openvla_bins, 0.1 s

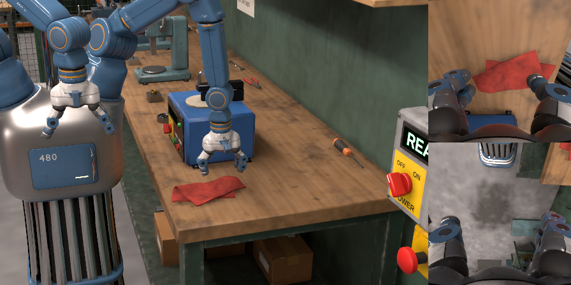R -313 -34 1327, 0 92 40, 96 -11 25, 115, tips 0 -72 116, 15 70 117, -15 70 117. L 23 69 1669, 4 91 41, -96 14 -24, 80, tips 0 52 116, 15 -51 117, -15 -50 118. Camera 1682, 0 -92 -40

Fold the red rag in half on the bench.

138 133 139 128 128 128 255 128 128 128 128 128 128 128 128 128 134 128 130 128 128 128 178 128 128 128 128 128 128 128 128 128
